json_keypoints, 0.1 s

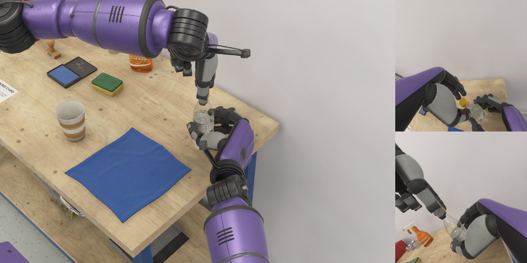R 862 -132 998, 18 94 -30, 98 -17 4, 51, tips 29 43 218, 36 121 219, 7 120 220, -21 116 212, -48 117 191. L 866 -126 1121, 0 0 -100, -77 -63 0, 45, tips 26 -46 217, 42 -117 219, 11 -118 219, -17 -71 116, -37 -68 104. Camera -6 -927 2129, 51 49 -71, 68 -73 -1
{"right": {"points": [840.6, -244.3, 1033.2, 826.6, -125.5, 996.3, 896.8, -137.8, 999.0], "thumb": [29.5, 43.1, 217.6], "index": [36.5, 121.4, 219.2], "middle": [6.8, 119.8, 220.1], "ring": [-21.5, 116.2, 212.2], "little": [-47.7, 116.6, 191.3]}, "left": {"points": [866.2, -126.0, 1240.7, 841.1, -146.4, 1120.6, 891.7, -105.1, 1120.8], "thumb": [25.9, -46.1, 217.3], "index": [41.6, -117.3, 219.1], "middle": [10.9, -117.9, 219.1], "ring": [-17.2, -70.6, 116.0], "little": [-37.5, -68.3, 104.3]}}

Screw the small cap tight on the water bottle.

{"right": {"points": [840.7, -243.8, 1032.0, 833.8, -126.3, 995.4, 889.4, -136.0, 997.2], "thumb": [30.4, 87.1, 203.5], "index": [35.8, 97.8, 213.2], "middle": [7.3, 104.0, 215.0], "ring": [-21.1, 111.9, 211.2], "little": [-47.7, 117.3, 191.2]}, "left": {"points": [866.8, -126.0, 1240.7, 841.6, -146.2, 1120.6, 892.4, -104.9, 1120.8], "thumb": [26.0, -46.1, 217.3], "little": [-36.9, -68.5, 103.7]}}
